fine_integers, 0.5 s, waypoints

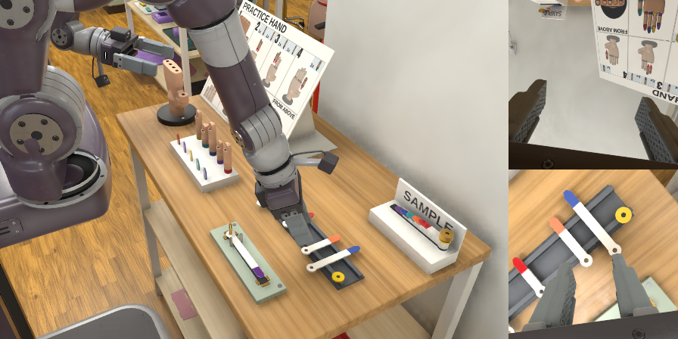R 415 -306 86, 32 -19 -93, -50 -86 0, 40. L 342 184 227, 74 -64 -18, 65 76 -3, 94. Base. Camera 44 -811 668, 38 71 -59, 88 -47 0
41489,-30629,8596,28852,-7795,5623,4005,34159,18390,22719,5969,16853,-5437,9400,0,0,0

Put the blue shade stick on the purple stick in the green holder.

46712,-33937,7393,30796,42,6120,4004,34183,18343,22718,5976,16842,-5423,9400,-15,4,5
